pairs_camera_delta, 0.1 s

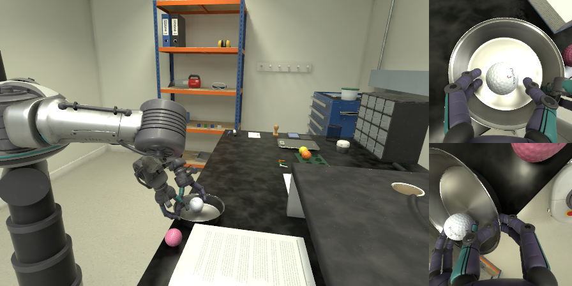R -110 202 690, 32 84 44, -83 47 -29, 0, tips 0 -5 95, 8 2 96, -8 2 96. L -57 179 732, 47 86 -18, -67 22 -71, 53, tips 0 35 96, 8 -30 97, -8 -29 97. Camera 433, 2 -95 -30

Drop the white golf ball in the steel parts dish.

R: position x=+0 y=-1 z=+0 rotation rx=+0.0 ry=+0.0 rz=-0.1 thumb thumb_x=+0 thumb_y=+29 thumb_z=-28 index index_x=+0 index_y=-26 index_z=-21 middle middle_x=+0 middle_y=-25 middle_z=-19 | L: position x=+0 y=+0 z=+0 grip=+1 thumb thumb_x=+0 thumb_y=-1 thumb_z=+0 index index_x=+0 index_y=-2 index_z=+0 middle middle_x=+0 middle_y=-3 middle_z=+0
